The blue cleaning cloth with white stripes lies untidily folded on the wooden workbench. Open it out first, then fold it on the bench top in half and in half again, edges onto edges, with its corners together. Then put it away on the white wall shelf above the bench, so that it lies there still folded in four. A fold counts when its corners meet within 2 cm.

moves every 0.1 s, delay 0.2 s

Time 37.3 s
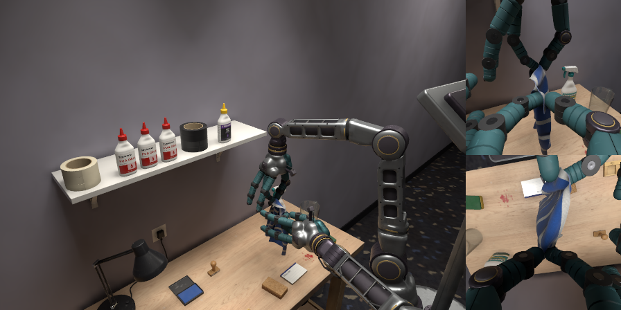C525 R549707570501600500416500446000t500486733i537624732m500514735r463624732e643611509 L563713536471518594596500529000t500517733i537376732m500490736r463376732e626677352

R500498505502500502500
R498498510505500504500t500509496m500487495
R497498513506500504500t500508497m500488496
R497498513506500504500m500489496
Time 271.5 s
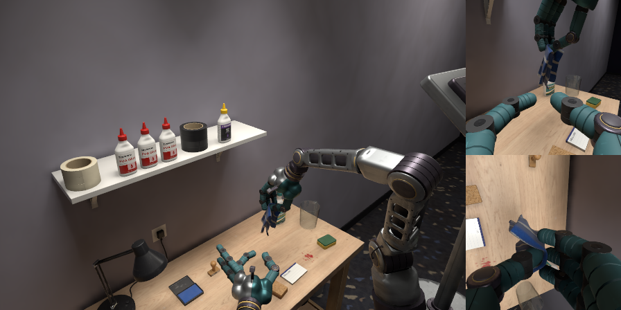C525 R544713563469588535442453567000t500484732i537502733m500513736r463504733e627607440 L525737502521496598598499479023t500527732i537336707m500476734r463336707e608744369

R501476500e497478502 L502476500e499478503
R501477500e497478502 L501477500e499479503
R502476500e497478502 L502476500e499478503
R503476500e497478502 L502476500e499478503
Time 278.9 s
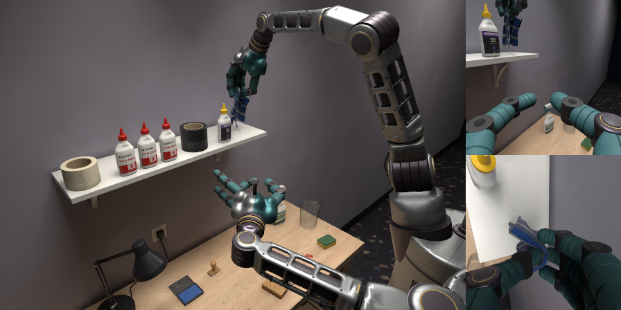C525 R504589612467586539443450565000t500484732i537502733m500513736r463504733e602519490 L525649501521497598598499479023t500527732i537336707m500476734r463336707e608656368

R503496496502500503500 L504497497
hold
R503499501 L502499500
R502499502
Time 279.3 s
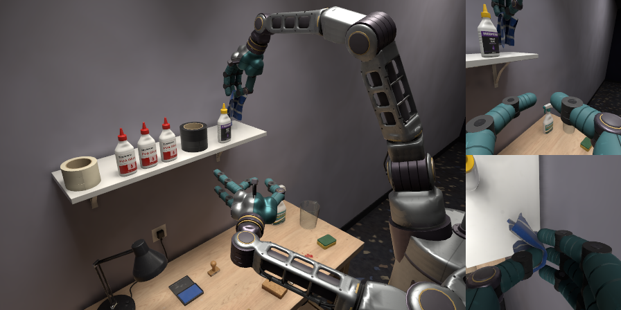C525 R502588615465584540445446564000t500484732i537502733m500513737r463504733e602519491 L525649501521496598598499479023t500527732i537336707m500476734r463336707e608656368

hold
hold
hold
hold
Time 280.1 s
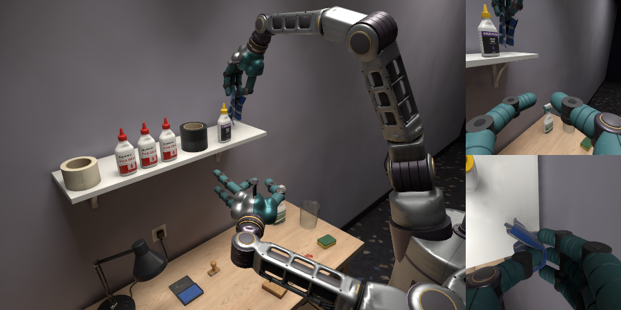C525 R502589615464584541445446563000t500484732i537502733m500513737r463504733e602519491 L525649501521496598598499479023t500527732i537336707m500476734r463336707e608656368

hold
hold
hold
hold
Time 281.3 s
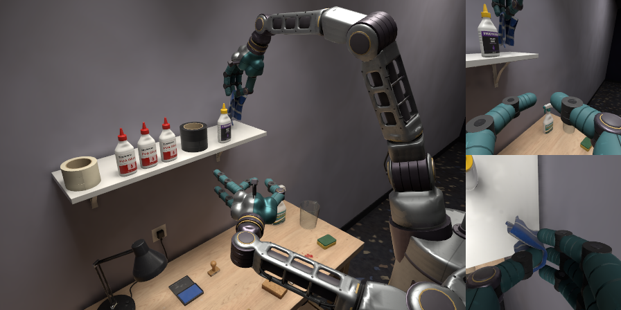C525 R502589615464584541445446563000t500484732i537502733m500513737r463504733e602519491 L525649501521496598598499479023t500527732i537336707m500476734r463336707e608656368

hold
hold
hold
hold
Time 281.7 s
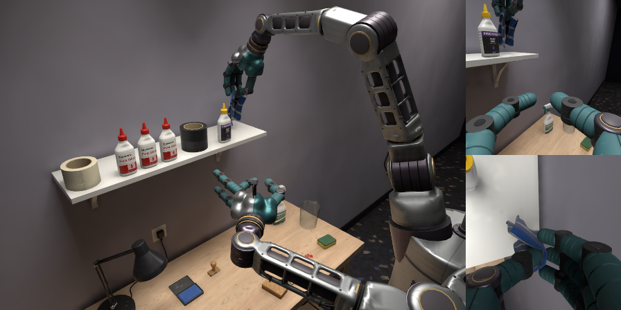C525 R502589615464584541445446563000t500484732i537502733m500513737r463504733e602519491 L525649501521496598598499479023t500527732i537336707m500476734r463336707e608656368

hold
hold
R502513500
R502527500499500499500
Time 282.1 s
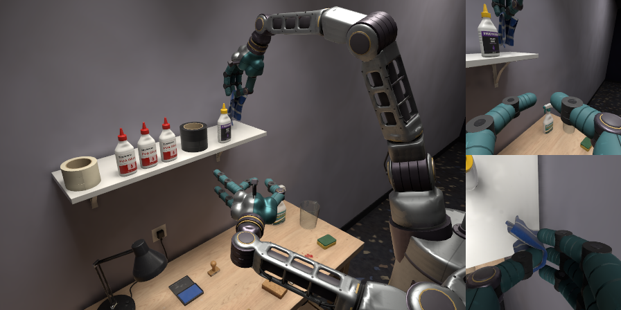C525 R502589615464584541445446563000t500484732i537502733m500513737r463504733e602519491 L525649501521496598598499479023t500527732i537336707m500476734r463336707e608656368

R503535499
R505534497499500499500
R509533491498500498500
R513530487497500498500
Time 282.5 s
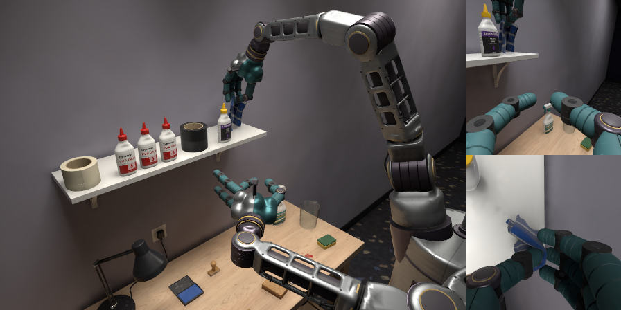C525 R501598615466585540444447564000t500484732i537502733m500513737r463504733e601520492 L525649501521496598598499479023t500527732i537336707m500476734r463336707e608656368

R515527485496500498500
R516526484496500497500
R516522485496500496500
R514519485496500496500
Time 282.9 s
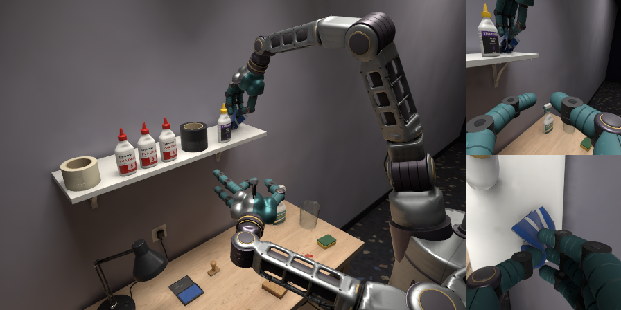C525 R505612611468587537443451566000t500484732i537502733m500513737r463504733e601520491 L525649501521496598598499479023t500527732i537336707m500476734r463336707e608656368

R514515486495500496500
R515515485495500496500
R516514485495500496500
R515513485496500496500
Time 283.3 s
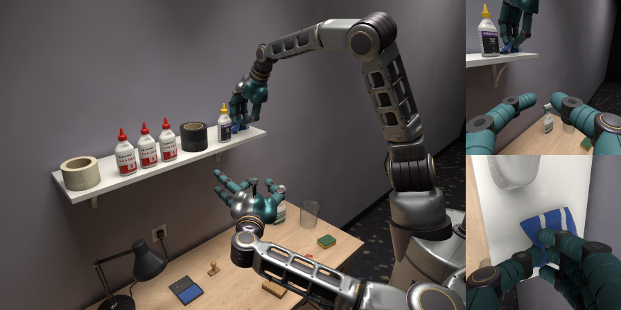C525 R510622605472591532441457568000t500484732i537502733m500513737r463504733e602520490 L525649501521496598598499479023t500527732i537336707m500476734r463336707e608656369

R511507491
hold
R503498499
hold
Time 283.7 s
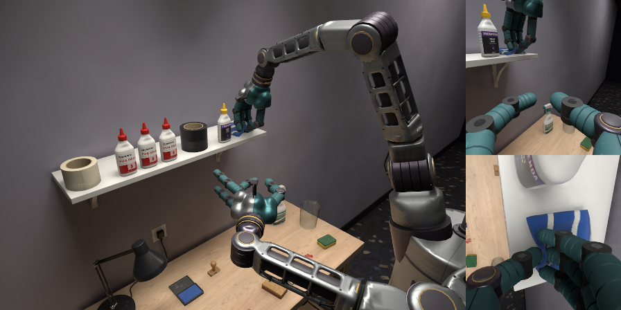C525 R515627600476593528439463570000t500484732i537502733m500513737r463504733e602519488 L525649501521496598598499479023t500527732i537336707m500476734r463336707e608656368

R503498500499500500500
hold
hold
hold
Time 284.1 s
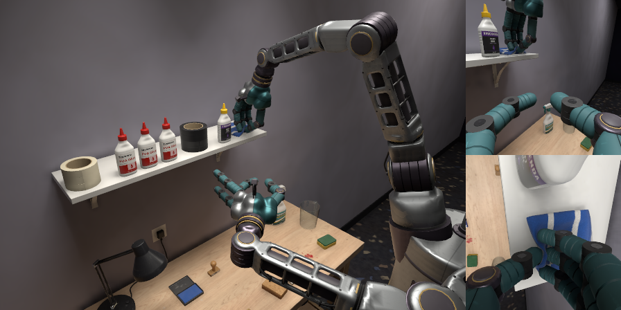C525 R515628600477593527439464570000t500484732i537502733m500513737r463504733e601519489 L525649501521496598598499479023t500527732i537336707m500476734r463336707e608656368

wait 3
Rt500508497i500501500m500491497r500501500
Rt500502498i500507501m500497497r500507501
R503498499t500492499i500518501m500507498r500517501
Rt500486500i500519501m500514498r500520501
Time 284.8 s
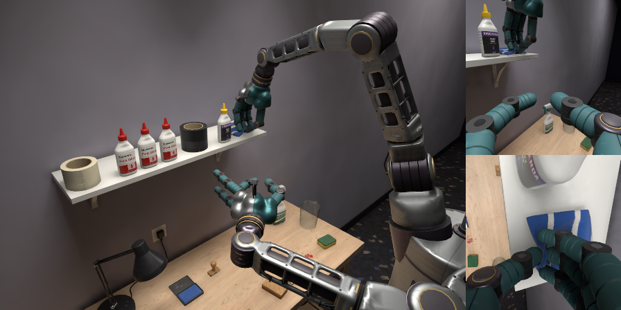C525 R515628600476593527439464571000t500484732i537502733m500513737r463504733e602519489 L525649501521496598598499479023t500527732i537336707m500476734r463336707e608656368

Rt500485500i500519501m500515499r500518501
Rt500490501m500510500
hold
hold
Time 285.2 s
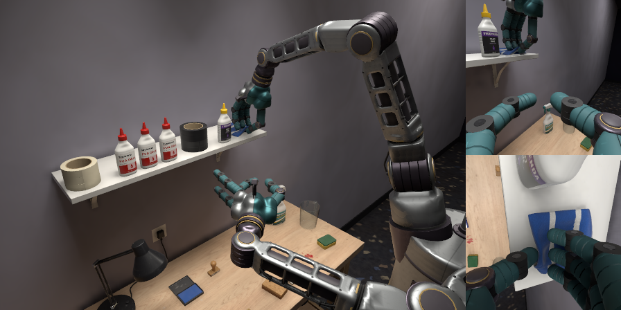C525 R515628600476593527439464571021t500474732i537521734m500524734r463522734e602519489 L525649501521496598598499479023t500527732i537336707m500476734r463336707e608656368

Rt500497501
hold
Rt500496501
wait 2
R507493495t500492501i500503500m500503500r500503500
R511486490t500486501i500509500m500508500r500508500
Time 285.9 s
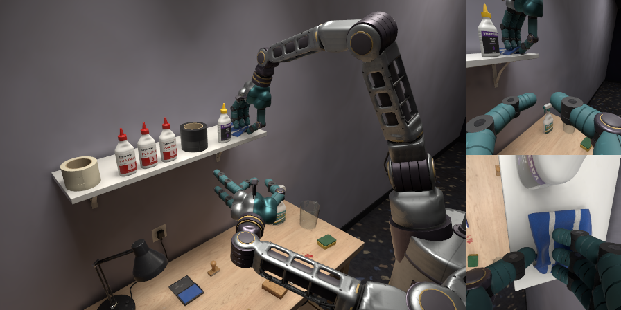C525 R515627600476593527439464571028t500471732i537527735m500528734r463527735e602519489 L525649501521496598598499479023t500527732i537336707m500476734r463336707e608656368

R511479489t500489500i500508500
R510475490t500496500
R509472493500500499500
R507468493501500498500
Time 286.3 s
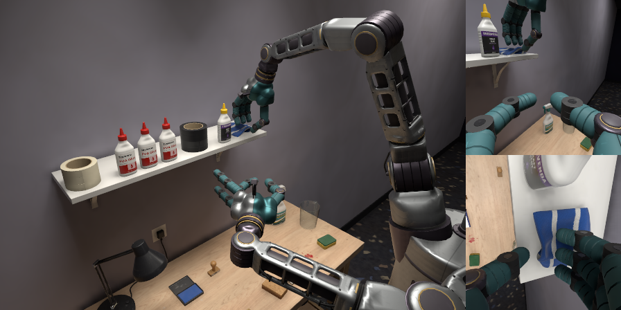C525 R518622596476593527439463570046t500460732i537535735m500534734r463534735e603519484 L525649501522496598598499478023t500527732i537336707m500476734r463336707e608656369

R509463486503501496500
R510459477506502495500
R512457472508502494500
R511459472507502494500
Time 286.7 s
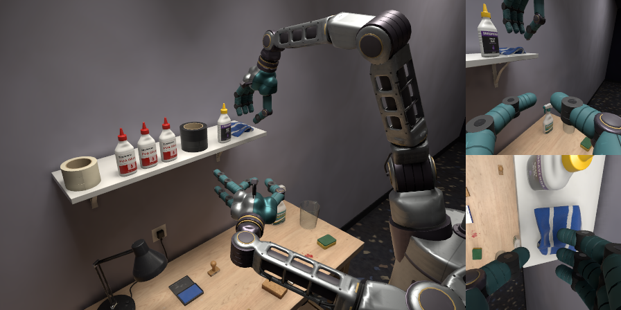C525 R520608592478593531439462569046t500461732i537535735m500536734r463535735e603519475 L525649502521496598598499478023t500527732i537336707m500476734r463336707e608656369

R509473484504501495500
hold
R503500505
hold
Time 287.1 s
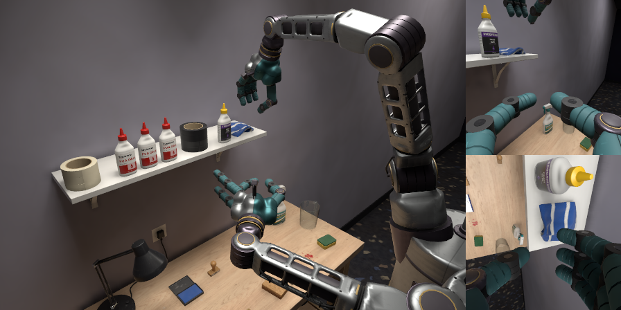C525 R524594582484590540438459567046t500461732i537535735m500536734r463535735e603522458 L525649500521496598598499478023t500527732i537336707m500476734r463336707e608656369

R502498500
hold
R503496495
R504496496
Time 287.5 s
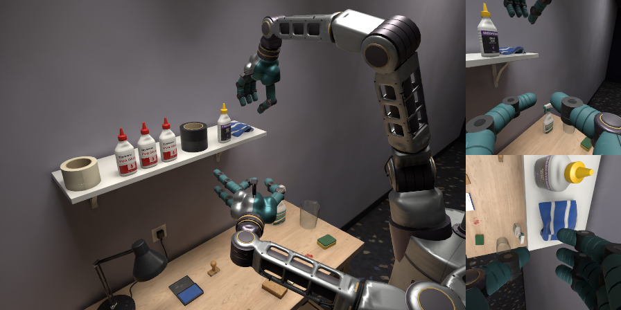C525 R523595584485591539437461567046t500461732i537535735m500536734r463535735e602522459 L525649502521497598598499479023t500527732i537336707m500476734r463336707e608656369

hold
R503498500
hold
hold
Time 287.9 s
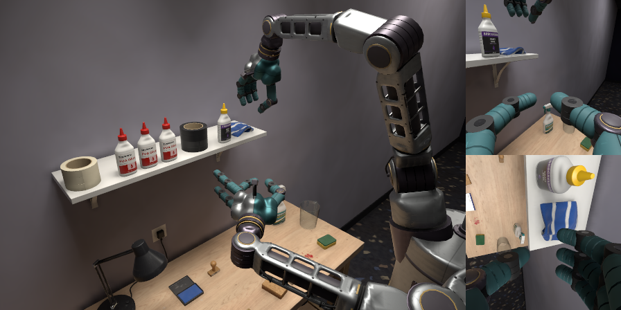C525 R524594583485591539437460567046t500461732i537535735m500536734r463535735e602522458 L525649501521496598598499479023t500527732i537336707m500476734r463336707e608656368

R499500513503500505500
R497502526506499509500
R496504534508498511500
R496504534508498512500
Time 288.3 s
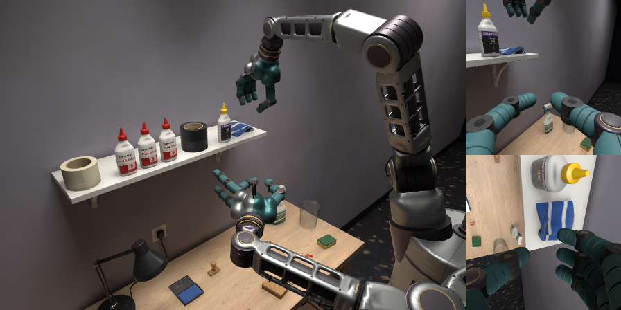C525 R522595586481589541439456566046t500461732i537535735m500536734r463535735e602522458 L525649501521496598598499479023t500527732i537336707m500476734r463336707e608656369

R496503534508498513500 L503498501
R496502531508498512500
R498501519506499508500
hold
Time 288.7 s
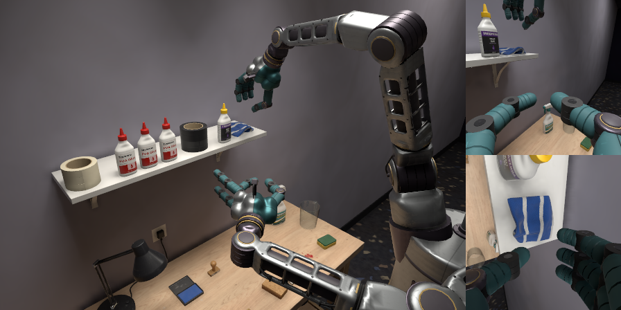C525 R519597601466581549445441559046t500461732i537536735m500536734r463535735e607519463 L525649502521496598598499479023t500527732i537336707m500476734r463336707e608656369

R502497499
hold
hold
hold
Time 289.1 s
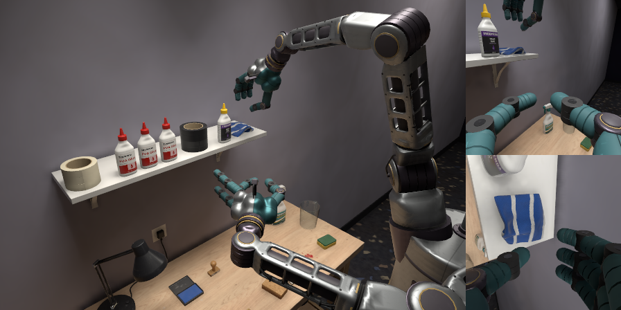C525 R518598604462577551448436557046t500461732i537536735m500536734r463535735e609518465 L525649501521496598598499479023t500527732i537336707m500476734r463336707e608656369

R503499502
R502499502
R502499503
hold
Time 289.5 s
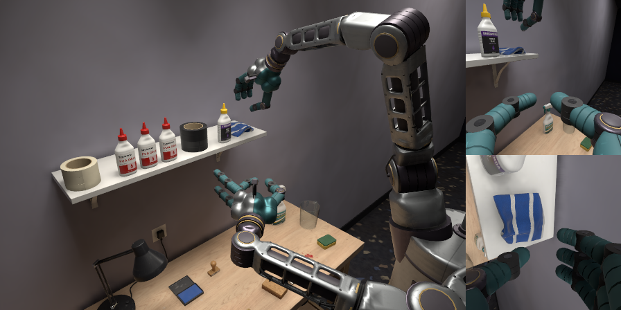C525 R518598605462577552448436557046t500461732i537536735m500536734r463535735e609518465 L525649502521496598598499479023t500527732i537336707m500476734r463336707e608656369

hold
hold
R511500510497495506500e513492521
R520502521493491511500e522487539
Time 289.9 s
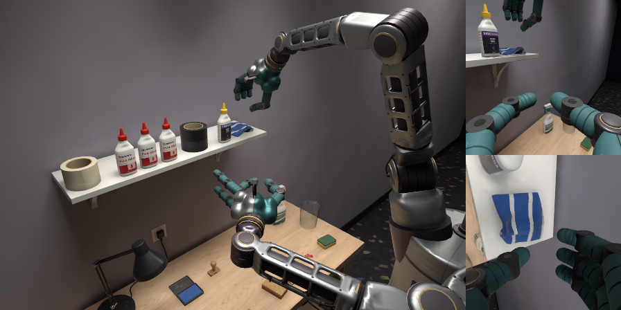C525 R518598605462577552448436557046t500461732i537536735m500536734r463535735e609518466 L525649501521496598598499479023t500527732i537336707m500476734r463336707e608656368

R527505530491489513500e513491544
R525505529491489513500e495499541 L505497503
R522503527492489514500e489503544
R520502526492489515500e496503553 L500499498
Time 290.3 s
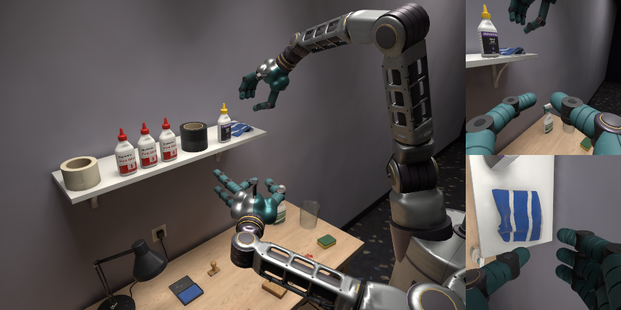C525 R524600613447575539449435556046t500461732i537536735m500536734r463535735e614514476 L525649501521496598598499479023t500527732i537336707m500476734r463336707e608656369

R521504527492489515500e507502564 L500499497
R523506528491489514500e516503571
R523508526492489514500e523506572
R521509525492490514500e530509570
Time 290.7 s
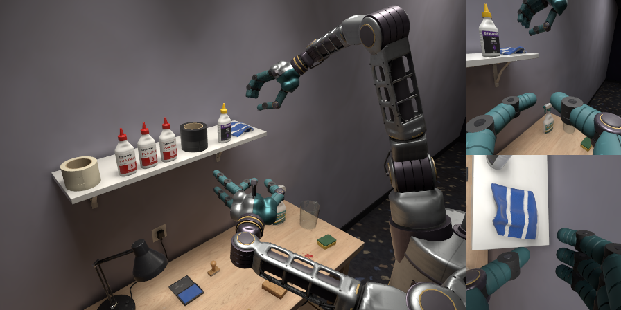C525 R530602623428566520453432556046t500461732i537536735m500536734r463535735e613515496 L525649501521496598598499479023t500527732i537336707m500476734r463336707e608656368

R517511521493491513500 L502498500
R515512519493491512500
R513514517493491511500e545520566
R514516518494492511500 L502498499
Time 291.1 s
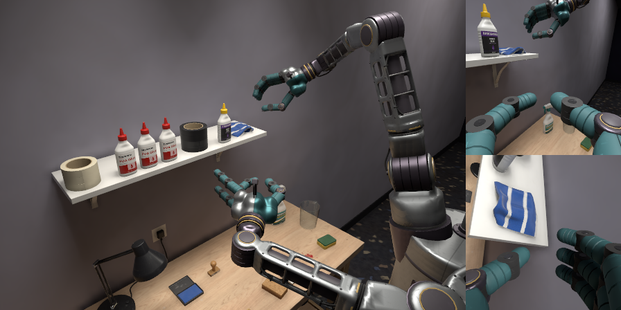C525 R537606632416554501457430557046t500461732i537536735m500536734r463535735e624519524 L525649502521497598598499479023t500527732i537336707m500476734r463336707e608656368

R514516519494493511500 L503498500
R513517518493492512500
R513518518493492511500
R513518518494492511500
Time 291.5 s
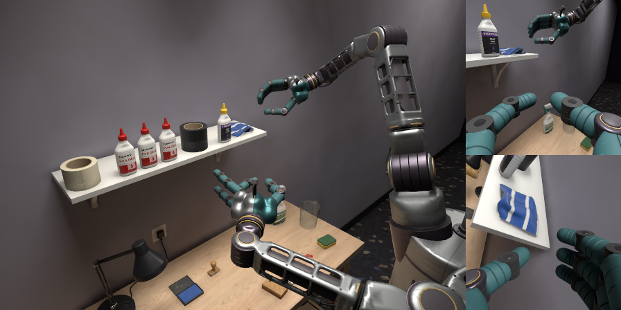C525 R541613639410540485459430558046t500461732i537536735m500536734r463535735e642528550 L525649501521496598598499479023t500527732i537336707m500476734r463336707e608656368

R509512512496495508500
R505505505498499504500
hold
L502498497
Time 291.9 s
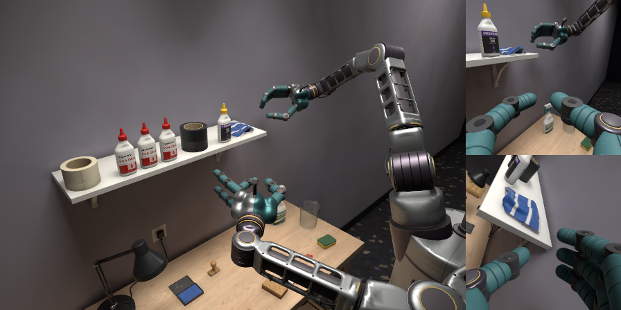C525 R545619646408526472462430560046t500461732i537536735m500536734r463535735e654546572 L525649502521497598598499479023t500527732i537336707m500476734r463336707e608656368

hold
hold
R501510501494501505500
R500521498488502510500e524533527
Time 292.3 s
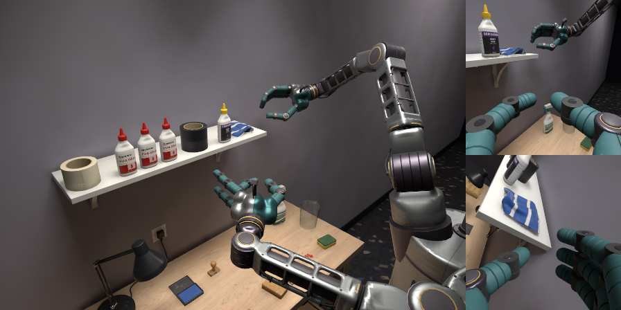C525 R545618644407526473463429560046t500461732i537536735m500536734r463535735e655546572 L525649501521496598598499479023t500527732i537336707m500476734r463336707e608656368

R500528497485502512500e535544532
R501526497485502513500e536547530
R501525495485503512500e534550529 L503497499
R500525494485503512500e532553526
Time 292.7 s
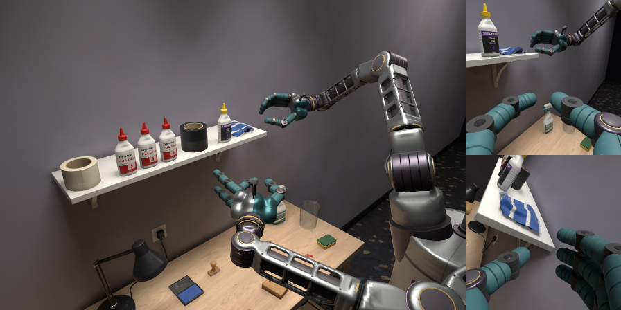C525 R543627644404510472472436572046t500461732i537536735m500536734r463535735e663556579 L525649502521496598598499479023t500527732i537336707m500476734r463336707e608656369

R500524494485503512500
R500523495486503511500
R500515497491502507500
hold
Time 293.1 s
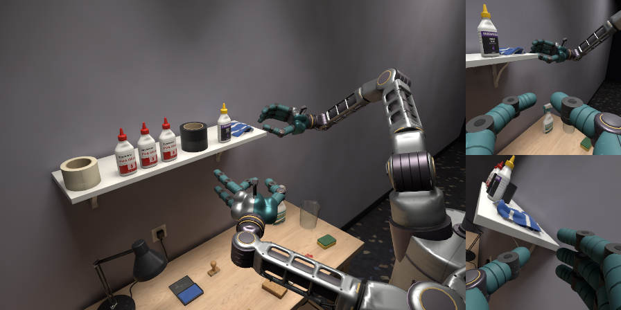C525 R543637642404488476485450585046t500461732i537536735m500536734r463535735e676576590 L525649501521496598598499479023t500527732i537336707m500476734r463336707e608656368

L502498499
hold
hold
hold
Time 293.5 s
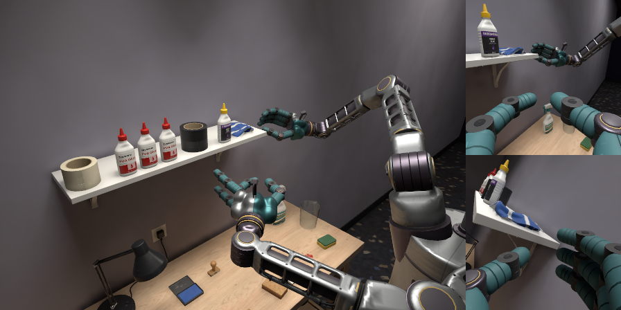C525 R542640642404482478488454588046t500461732i537536735m500536734r463535735e679583593 L525649502521496598598499479023t500527732i537336707m500476734r463336707e608656369

R502499500
R502499499
hold
hold
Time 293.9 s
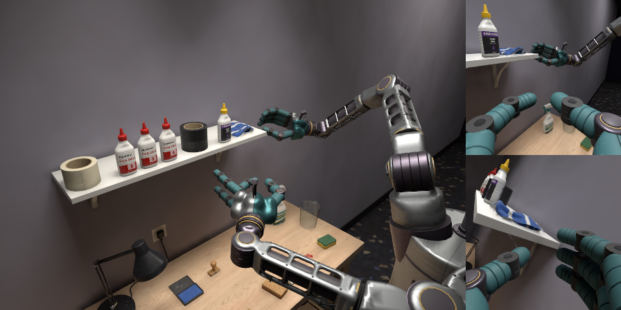C525 R542640642404483478488454588046t500461732i537536735m500536734r463535735e678583592 L525649501521496598598499479023t500527732i537336707m500476734r463336707e608656369

hold
R503485500504499494500t500506500i500494500m500495500r500494500
R504472500508499487500
R505464499511499483500t500506500e479438472
R505466498511500483500t500502499i500499499m500499500r500499499e475442470
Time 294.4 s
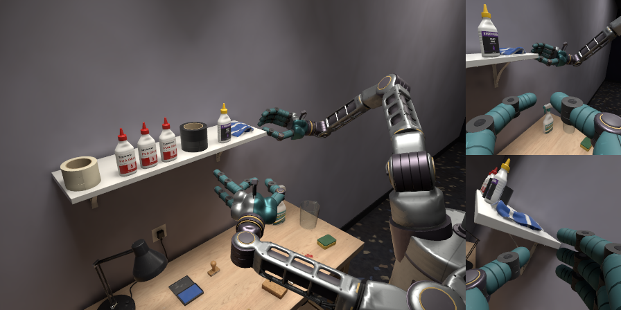C525 R542639642404485477487453587045t500462732i537535735m500535734r463535735e678580591 L525649501521496598598499479023t500527732i537336707m500476734r463336707e608656368

R503468498511500484500t500505498i500497499m500498499r500497499e473449469
R502469498510499485500t500501500i500499500m500498500r500499500e471455469 L502499501
R500469496510499485500
R500470493509500485500
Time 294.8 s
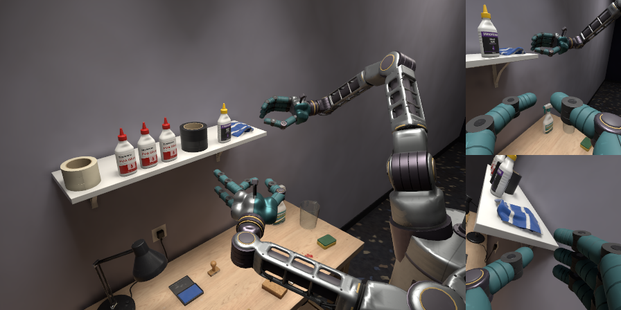C525 R543626641403513477474445579035t500468732i537530734m500531734r463530734e670554577 L525649501521496598598499479023t500527732i537336707m500476734r463336707e608656368

R498472488508502486500r500501500
R497474485507504487500 L502498498
R495476483506504488500
R495479483506504488500
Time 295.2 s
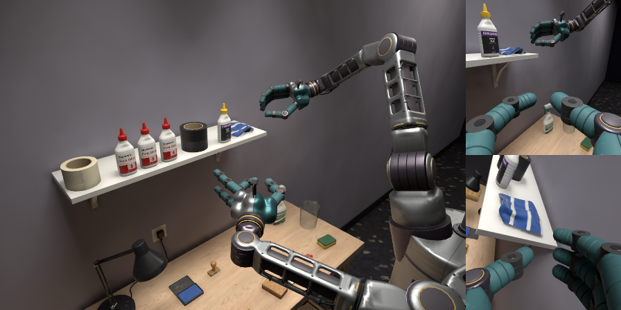C525 R543616639409537482462442572033t500468732i537529735m500529734r463529735e656534559 L525649502521496598598499479023t500527732i537336707m500476734r463336707e608656369

R494481483505503489500
R494483484505503490500
R494485484505503490500 L503498501
R495486483504503490500
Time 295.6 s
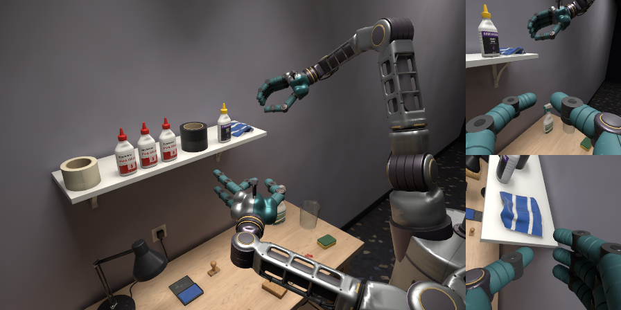C525 R540608632416554493457443570033t500468732i537529735m500529734r463530735e637521537 L525649501521496598598499479023t500527732i537336707m500476734r463336707e608656369

R492488479504503489500e456499459
R491489477504503487500e463501457
R488491473504503486500e467503455
R486495470503504485500e464507453
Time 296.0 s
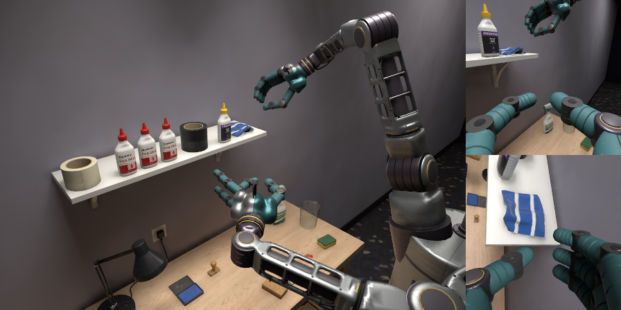C525 R537604626426567503453445569033t500468732i537529735m500529734r463530735e614519516 L525649502521496598598499479023t500527732i537336707m500476734r463336707e608656368

R483500466503505483500e461512452
R481504465503505482500 L502498500
R480508465503505483500
R481513469502504485500e472518467
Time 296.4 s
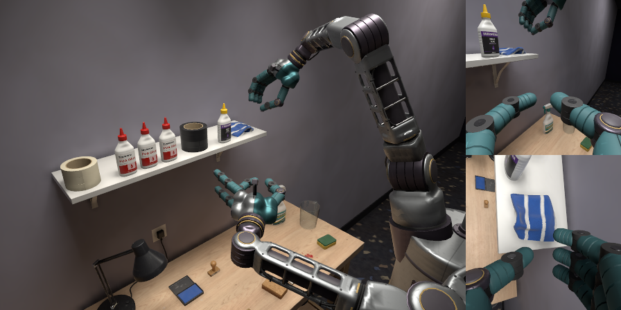C525 R531603614443581512447452569033t500468732i537529735m500529734r463530735e596522493 L525649501521496598598499479023t500527732i537336707m500476734r463336707e608655368

R482518473501503488500e479515478
R484523480499501491500e482513489
R489521487499500495500
R495511494 L503498501
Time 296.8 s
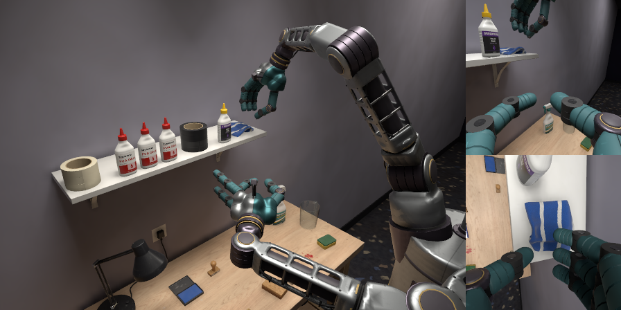C525 R523610601463591519442461572033t500468732i537529735m500529734r463530735e584530477 L525649501521496598598499479023t500527732i537336707m500476734r463336707e608655368

R501501498
hold
hold
hold
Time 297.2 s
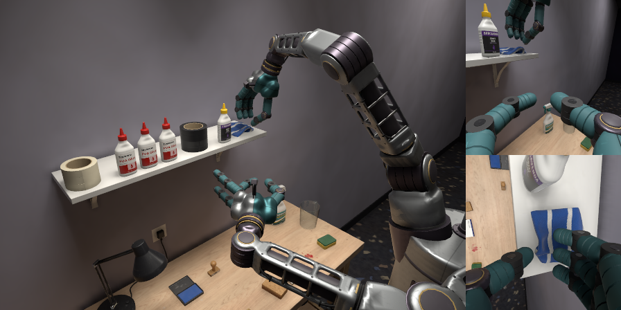C525 R519616598468593519441465572033t500468732i537529735m500529734r463530735e581532474 L525649502521496598598499479023t500527732i537336707m500476734r463336707e608655368

R500510499
R498520500
R496523502 L502498500
R495517504500500500500
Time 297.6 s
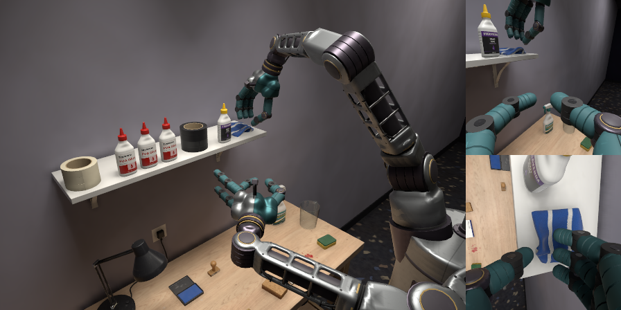C525 R519617597467593518440465572033t500468732i537529735m500529734r463530735e581532475 L525649501521496598598499479023t500527732i537336707m500476734r463336707e608655368

R495512506
R496508507
R499503505
Re494505502
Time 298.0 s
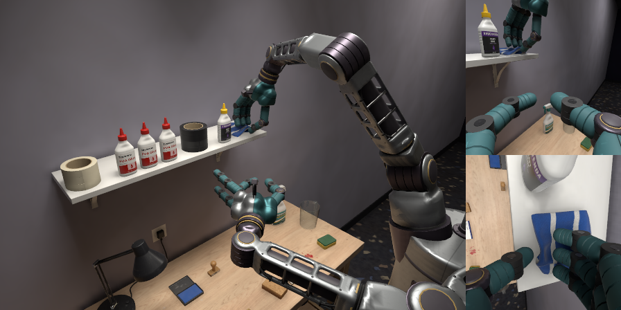C525 R516626599468593518440465572033t500468732i537529735m500529734r463530735e579533478 L525649501521496598598499479023t500527732i537336707m500476734r463336707e608655368

hold
hold
Rt500502500i500497500m500498500r500497500
Rt500505500i500495500m500496500r500495500
